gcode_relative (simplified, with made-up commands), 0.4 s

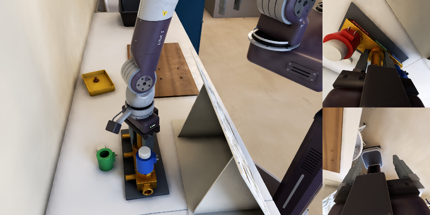R 453 -145 217, 0 0 -100, 0 -100 0, 94. L 158 559 58, 0 0 -100, -100 -2 0, 44. Base. Camera -235 828 571, 59 -51 -63, -64 -77 2

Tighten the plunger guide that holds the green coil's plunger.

T2 G91 G1 X0.0 Y0.1 Z0.0 A-0.3 B0.0 C15.3 S59.2
